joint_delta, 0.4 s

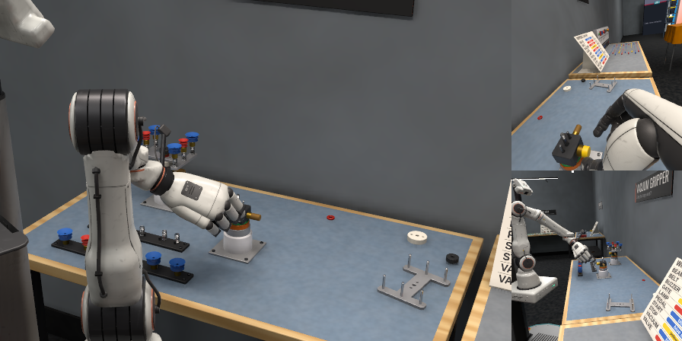R joints -55 -7 134 -85 73 155, 485 233 132, 63 26 -74, 38 -93 0, 24, tips 22 35 176, 21 99 178, 9 61 105, -14 57 93, -30 56 84. Torso joints 405. Camera -455 -955 917, 60 69 -41, 76 -65 1

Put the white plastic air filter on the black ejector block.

R544424513530453330499t500499500i500499500m500500500r500500500l500501500
